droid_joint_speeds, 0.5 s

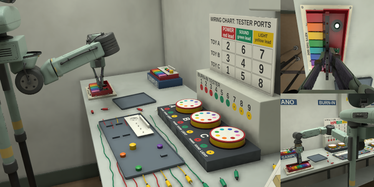R joints -2 106 -92 98 -74 86 9, 543 408 70, 0 -1 -100, 100 1 0, 9. Torso joints 617. Base. Camera 420 -1267 522, 20 93 -31, 97 -24 -9

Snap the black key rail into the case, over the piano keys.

[-0.07, -0.02, -0.03, -0.06, -0.02, -0.01, 0.01, 0.95, 0.000, 0.000, 0.000, 0.000]
